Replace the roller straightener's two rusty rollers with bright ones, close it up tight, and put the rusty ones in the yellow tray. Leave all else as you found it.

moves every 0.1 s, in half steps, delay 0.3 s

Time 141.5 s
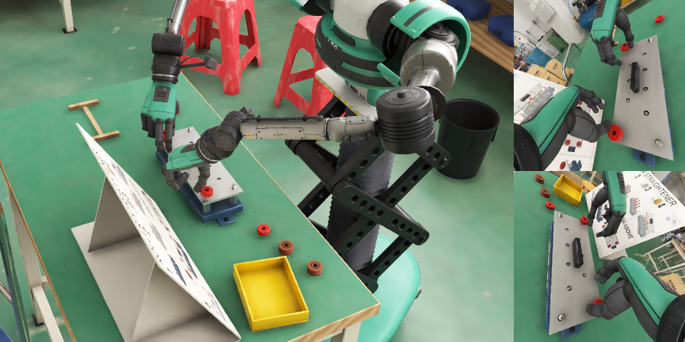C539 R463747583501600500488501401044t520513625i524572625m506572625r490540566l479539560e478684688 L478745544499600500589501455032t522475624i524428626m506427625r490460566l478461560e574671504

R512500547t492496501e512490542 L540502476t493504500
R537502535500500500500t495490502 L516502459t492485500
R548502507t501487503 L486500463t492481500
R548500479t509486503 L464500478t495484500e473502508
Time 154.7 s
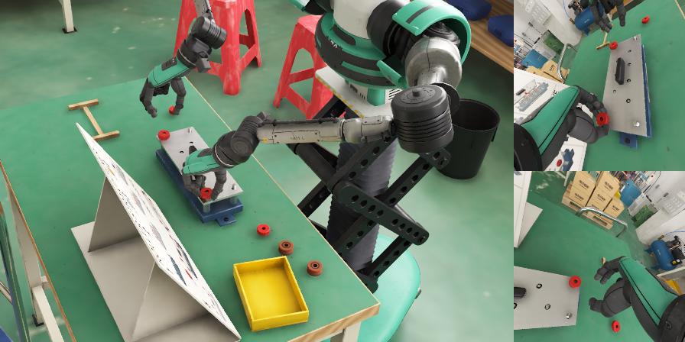C539 R461738605500600500401500484036t514521624i524573625m506573625r490541564l478540558e481685697 L488747541501600500582499443018t515473624i524440626m506439625r490460562l479461556e581671502

R502508544500464500500l500499501 L502500499500608500500e422528532
R501512542500464500500 L503500501502612499500t499481494r500499498l500499498
R503512542499464498500 L502500499500614500500m500509496e403512554
R502510540500462500500 L501500497499614498500
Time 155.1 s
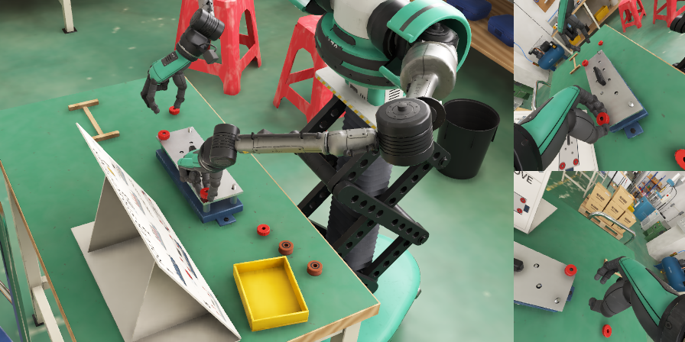C539 R461739613500600500407500463036t515521624i524573625m506573625r490540566l479540559e488683710 L489746542500600499532499405017t517473624i524440627m506440625r490460559l479461553e571679506

R503514542500462500500 L501500497497614499500t494481494m500507497r499499499l500499499e411500571
R501518540500462500500 L501500497497612499500
R501520540499462498500 L500498496497580499500t489481494i497516494r500499499l500499499
R501520540499462498500 L500498496499536498500
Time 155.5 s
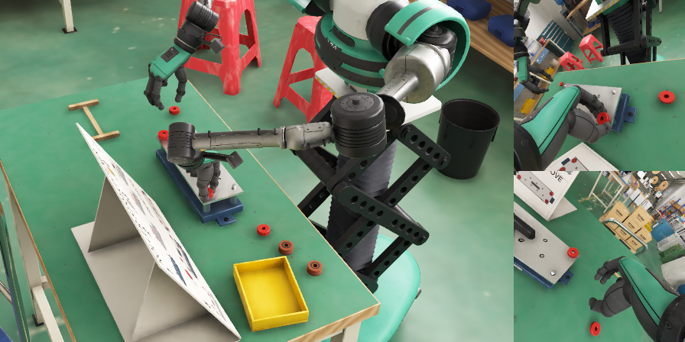C539 R462742622500600500421500438036t515521624i524573625m506573625r490540566l478539560e497681722 L489747542499600501452500412016t523472624i524440627m506442625r490459557l479460552e552681518

R502518540500464500500 Lt489482494i496517494m501503498r500498499l500499500
R502514540500464500500
R503514542500462500500
R501514542500462500500 Lt489482494
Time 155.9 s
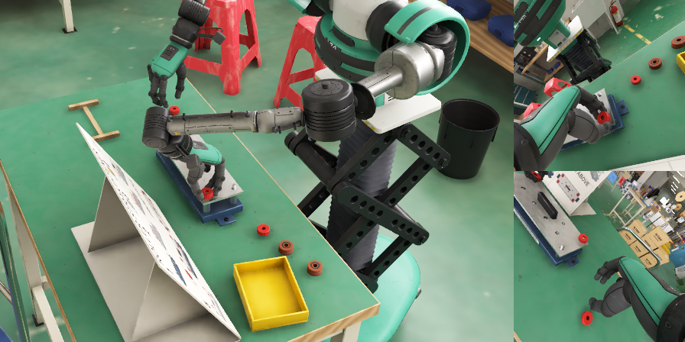C539 R462746631500600500441500419036t515521624i524573625m506573625r490540566l478539560e505678729 L489746542500600501418501442015t521472624i525439627m505444624r490458556l478459551e546681524

R500516534500462500500
R501516525500464500500
R501512515500474500500
R502506506
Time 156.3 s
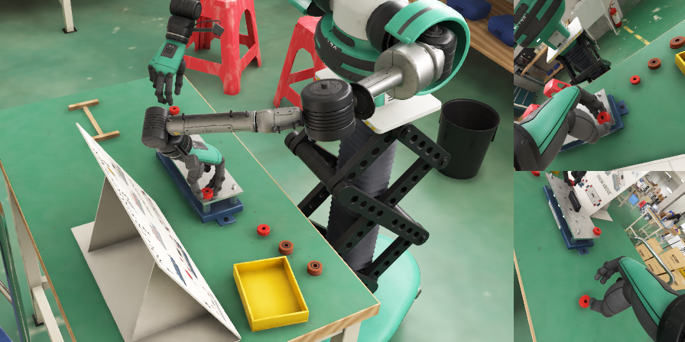C539 R462749639500600500465500406036t515521624i524573625m506573625r490540566l478539560e510677732 L489746542500600501418501442016t520472624i524438627m506443624r490457556l478458551e546681524

hold
hold
Lt489482494m501503499
hold
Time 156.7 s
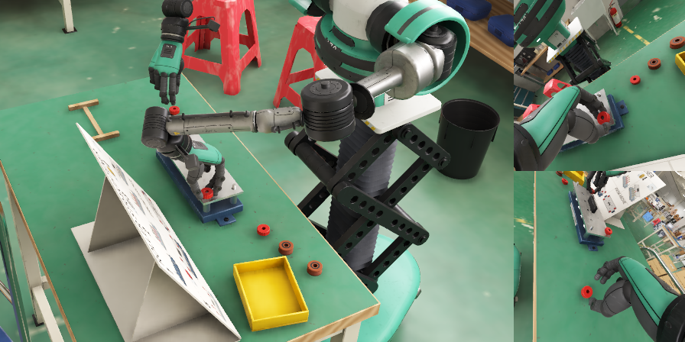C539 R462751642500600500479500402036t515521624i524573625m506573625r490540566l478539560e510677732 L489746542500600501418501442016t519472624i524438627m506443624r490457556l478458551e546681524

hold
R501498497
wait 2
R500520494 L502500495498530501500
R498540490 L502500495498560501500e480488525
R500548494 L502500495498572501500
R501540497 L503500492498568501500
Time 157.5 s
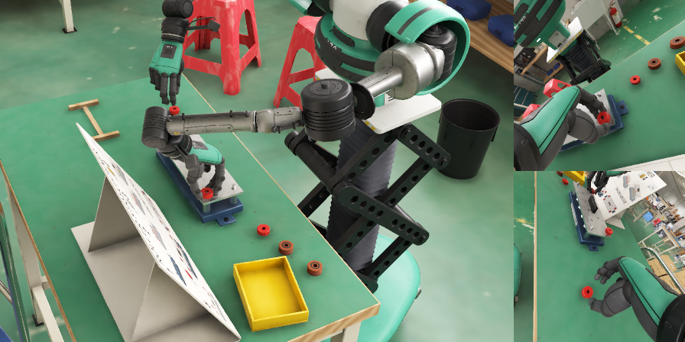C539 R462752642500600500479500402036t515521624i524573625m506573625r490540566l478539560e509677731 L489746542500600501417501444016t517472624i524438627m506443625r490457556l478458551e545681525

R503524497 L503500490498544501500t501486496i497519493m500499501
Lt511491498i498517494m499502498
hold
Li498516494
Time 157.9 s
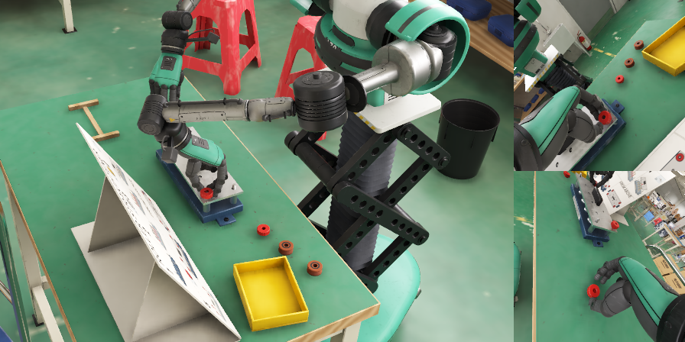C539 R462761641501600500479500402036t515521624i524573625m506573625r490540566l478539560e506679729 L489747543500600501401500489004t505463621i524439627m506447623r490457556l478458551e542679529

Lt509490497
Lm501500501
Lm501499501
hold
R499500496
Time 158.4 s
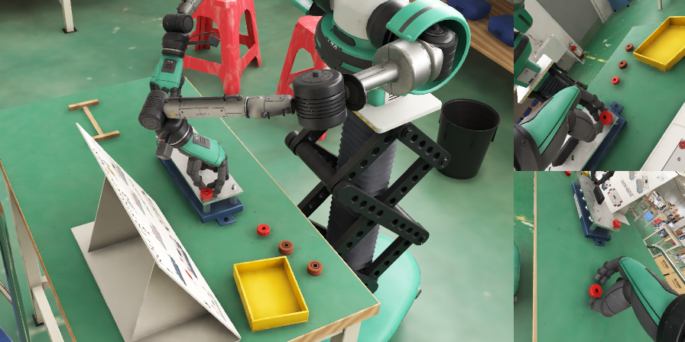C539 R462761641500600500479500402036t515521624i524573625m506573625r490540566l478539560e506679729 L490746543500600501400501492005t507464622i525440627m506448622r490457556l478458551e542679529

R498500494
hold
hold
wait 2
R500500500t500504500i500496500m500495500 Lt504495499i498508498
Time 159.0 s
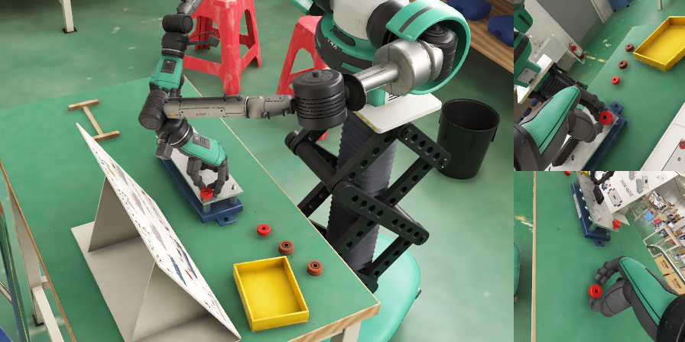C539 R462761641500600500479500402036t515521624i524573625m506573625r490540566l478539560e506680729 L490746543500600501400501492005t507464622i525439627m506448622r490457556l478458551e542679529

Lt499500500i500501500
R500500500t500504500i500496500m500495500 L496500484t500501500i500499500m500499500
Rt500504500i500496500m500495500 Lt501502500i500499499m500498500
Rm500495500 L499500485t502503500i500499499m500498500
Rt500504500i500496500m500495500 L499496485498498501500t501503500i500499499m500497500
Rt500504500i500496500m500495500 L501476485498494501500t504511502i499491499m501486502r500502504l501502502
